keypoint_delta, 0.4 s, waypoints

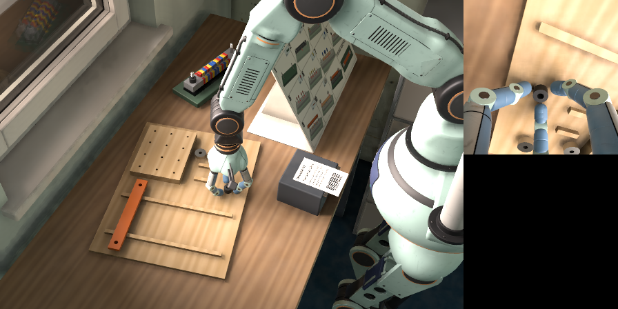R 4 1124 875, 1 100 0, -92 1 38, 29, tips 0 -22 146, 20 12 146, -20 11 146. Base. Camera 1149, 1 75 66, 100 -1 0

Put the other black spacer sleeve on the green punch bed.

R501502500494500502504500498t500504500i496497500m504498500 B500500500
